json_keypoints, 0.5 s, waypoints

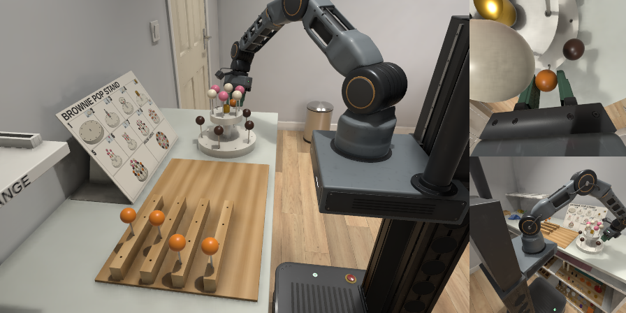R 456 -344 130, 13 28 -95, 89 -45 -1, 32. Base. Camera 295 760 539, 13 -85 -50, -99 -14 -1
{"arm": {"points": [440.6, -378.0, 244.5, 432.5, -332.1, 130.8, 479.4, -355.7, 130.1]}, "base": [0.0, 0.0, 0.000]}

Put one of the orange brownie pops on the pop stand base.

{"arm": {"points": [438.9, -376.7, 235.0, 432.2, -331.5, 121.3, 475.9, -353.5, 120.6]}}
